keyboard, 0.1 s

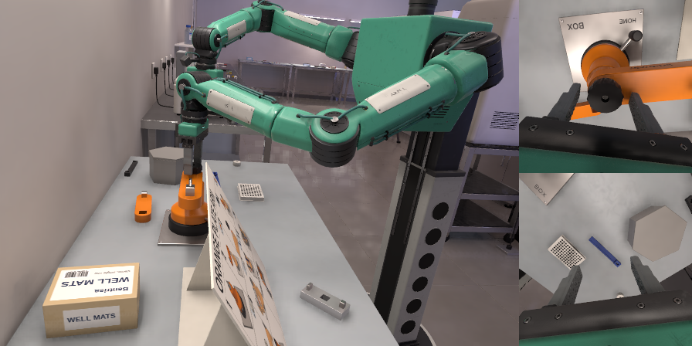R -165 218 1218, 0 100 0, -92 0 39, 70. L -148 327 932, 1 100 0, -14 0 -99, 70. Base. Camera 515, 3 34 94, 100 -9 0

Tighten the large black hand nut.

-
